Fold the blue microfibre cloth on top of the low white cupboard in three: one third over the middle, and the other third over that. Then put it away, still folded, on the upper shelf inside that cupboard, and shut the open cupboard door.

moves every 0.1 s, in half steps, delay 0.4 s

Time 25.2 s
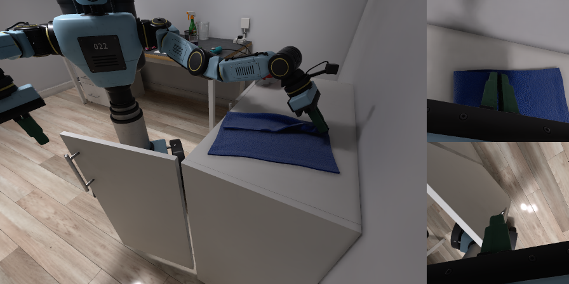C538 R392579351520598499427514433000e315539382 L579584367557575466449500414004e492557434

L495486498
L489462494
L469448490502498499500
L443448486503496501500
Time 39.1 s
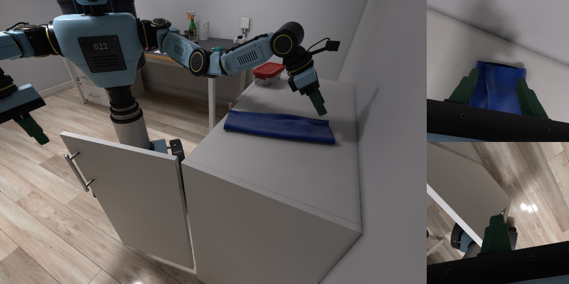C538 R392579351520598499427514433000e315539382 L577572379557580480468499405059e493556434

hold
hold
L500500500
hold
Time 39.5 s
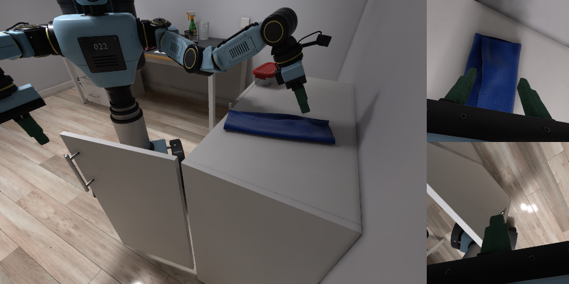C538 R392579351520598499427514433000e315539382 L565569377547587486472500404066e489552431

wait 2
L501502502
hold
L500500500
hold
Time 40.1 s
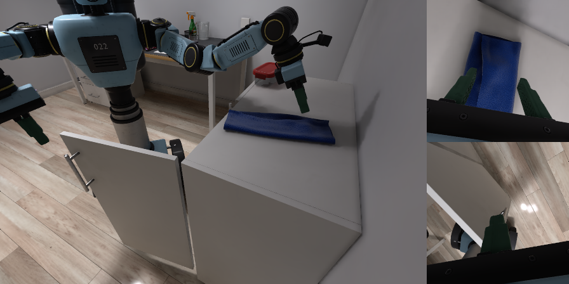C538 R392579351520598499427514433000e315539382 L565569378546588487472500404066e489552431

L505510498500498500500
L515532495499498498500
L523548492499498498497
L525554491
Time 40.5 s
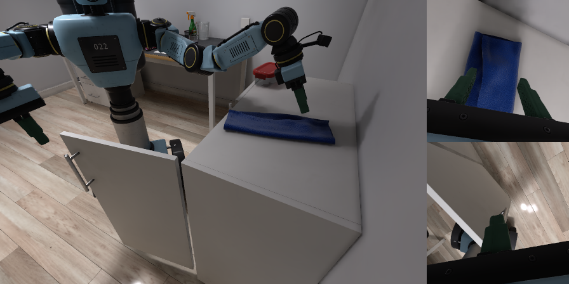C538 R392579351520598499427514433000e315539382 L565569378546588487472500404066e489552431

L525550491499496498500
L525550491
L521546493
L517538494500498500500
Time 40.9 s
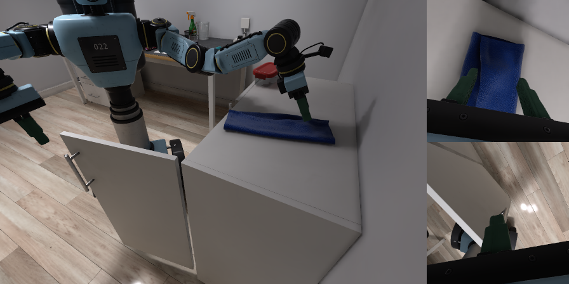C538 R392579351520598499427514433000e315539382 L568577376547587487473500404063e491553432

L511526495500498500497
L505512498
L502508499
hold
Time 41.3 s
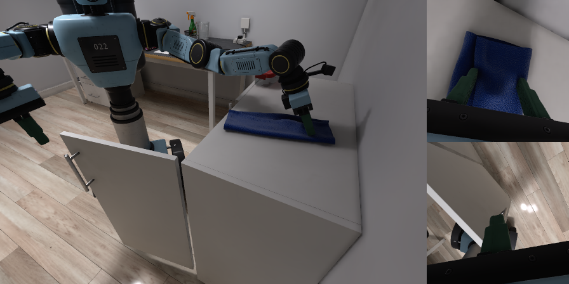C538 R392579351520598499427514433000e315539382 L573587375548587488475500403063e494549434

L500508500500500500490
L500508500500500500490
L499508498498500501490
L499510498499500503490
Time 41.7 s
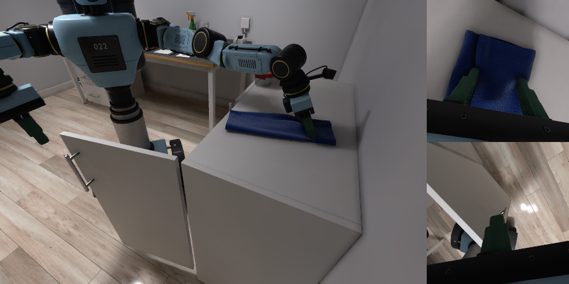C538 R392579351520598499427514433000e315539382 L574588374549587488476500403060e497541436

L499510498501502502492
hold
hold
hold
